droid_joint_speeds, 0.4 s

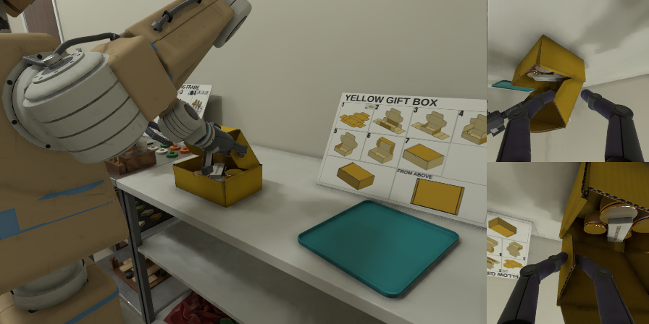R joints 121 -7 -124 127 -81 -44 126, 463 -97 932, 84 9 -54, -19 97 -14, 0, tips 0 -7 145, 0 7 146. L joints 113 59 -119 134 -25 -20 17, 430 159 940, 55 -58 -60, 71 70 -2, 41, tips 0 29 146, 0 -28 146. Torso joints 420. Base. Camera -102 -608 1178, 71 62 -33, 65 -76 -3

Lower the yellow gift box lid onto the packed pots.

[0.00, 0.00, 0.00, 0.00, 0.00, 0.00, 0.00, 1.00, 0.000, 0.000, 0.000, 0.000, 0.000, 0.000, 0.19, -0.16, 0.03, -0.75, 0.00, 1.37, -0.08, 0.59, 0.000, 0.011, 0.000, 0.000, -0.010, 0.000, 0.001, 0.000, 0.000, 0.000]
